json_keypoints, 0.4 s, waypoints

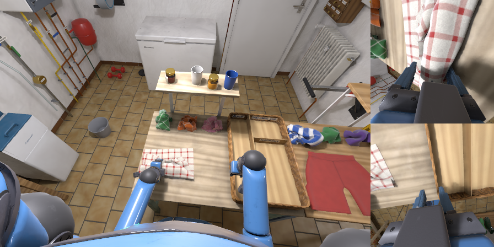R 376 -205 172, 14 0 -99, -1 -100 0, 34. L 414 182 37, 52 0 -86, -86 0 -52, 78. Base. Head 6 54. Camera 103 7 918, 58 6 -81, 10 -99 0
{"right": {"points": [359.6, -205.2, 290.4, 376.3, -178.0, 171.5, 375.9, -232.5, 171.5]}, "left": {"points": [352.4, 182.5, 140.0, 372.5, 182.4, 12.0, 456.3, 182.5, 62.5]}, "base": [0.0, 0.0, 0.000], "head": [0.100, 0.946]}

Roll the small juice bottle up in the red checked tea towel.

{"right": {"points": [360.6, -205.3, 290.8, 376.2, -177.6, 171.9, 376.2, -232.1, 171.8]}, "left": {"points": [354.8, 184.2, 161.1, 361.5, 184.1, 31.6, 450.5, 184.1, 73.5]}, "base": [0.2, 0.4, 0.000]}
